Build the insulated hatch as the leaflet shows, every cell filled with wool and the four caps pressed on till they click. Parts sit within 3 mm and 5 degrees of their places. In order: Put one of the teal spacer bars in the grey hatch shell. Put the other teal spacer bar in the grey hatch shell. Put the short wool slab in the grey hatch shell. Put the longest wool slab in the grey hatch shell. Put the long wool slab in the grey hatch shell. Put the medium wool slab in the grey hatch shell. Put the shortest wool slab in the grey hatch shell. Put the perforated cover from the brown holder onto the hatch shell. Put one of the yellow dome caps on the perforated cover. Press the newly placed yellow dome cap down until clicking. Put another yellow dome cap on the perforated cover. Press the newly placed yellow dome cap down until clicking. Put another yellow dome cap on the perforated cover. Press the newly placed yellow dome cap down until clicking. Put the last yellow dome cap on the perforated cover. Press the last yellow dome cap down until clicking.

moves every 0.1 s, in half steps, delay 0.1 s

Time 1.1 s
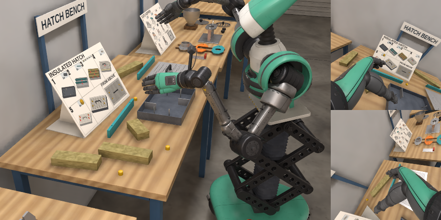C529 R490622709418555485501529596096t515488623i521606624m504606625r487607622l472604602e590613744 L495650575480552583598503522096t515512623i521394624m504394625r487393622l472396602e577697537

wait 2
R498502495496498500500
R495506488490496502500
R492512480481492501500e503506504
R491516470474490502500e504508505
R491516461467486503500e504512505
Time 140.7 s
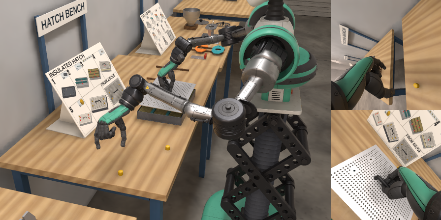C529 R505686636521598495402521501000t515543623i521553625m504545622r488545620l472548608e580641698 L455676504505593463596506529044t515494624i515413626m506456574r490460566l479461559e546635479

R499474502502506492500t500522490r500498499
R499500502504510484500
R499524502504510484500r500499499
R497532501504508488500r500498499
R499524502504506493500i499481491
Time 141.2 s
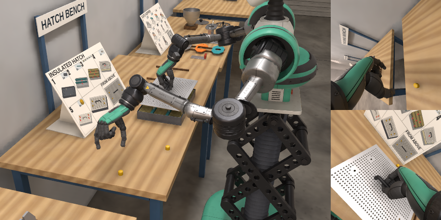C529 R505687636531595496405531508000t515543623i520552625m504545622r488545620l472548608e575641695 L455676504505593463596506529044t515494624i515413626m506456574r490460566l479461559e546635479

hold
R500498500500500500500
Ri498483492
hold
Rr501498499
hold
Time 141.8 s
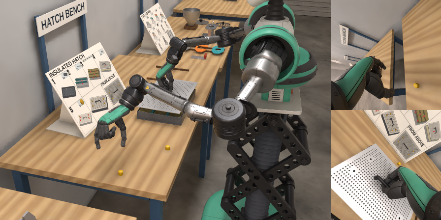C529 R504688637532595496406532510000t515543623i522552625m504545622r488545620l473548608e575642694 L455676504505593463596506529044t515494624i515413626m506456574r490460566l479461559e546635479

hold
R501500498495494504500
R502502496490488506500
R504504497493490505500
R503504499496496503500t500522490l503498499
hold
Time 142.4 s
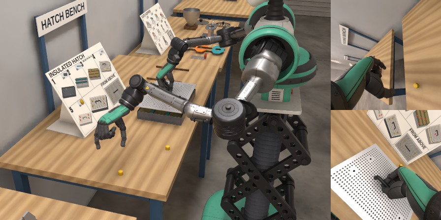C529 R505689636529595494404529503000t515543623i522552625m504545622r488545620l473548608e578642696 L455676504505593463596506529044t515494624i515413626m506456574r490460566l479461559e546635479

hold
R498502499
R500506500
R501506498
R500504500l502498499
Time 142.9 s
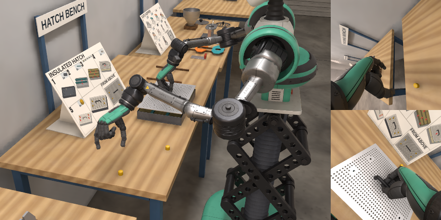C529 R505691636529595493404530502000t515543623i522552625m504545622r488545620l473549609e578643696 L455676504505593463596506529044t515494624i515413626m506456574r490460566l479461559e546635479

R500506500
R500508500
R500506500
R500506500
hold
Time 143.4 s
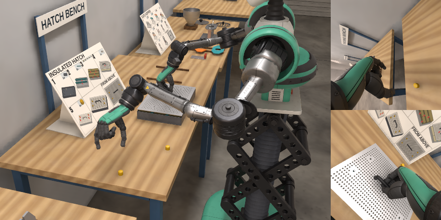C529 R505693636529595493405530502000t515543623i522552625m504545622r488545620l473549609e578644695 L455676504505593463596506529044t515494624i515413626m506456574r490460566l479461559e546635479

Ri498482491
Rt501522490
hold
hold
R502500501i500481491
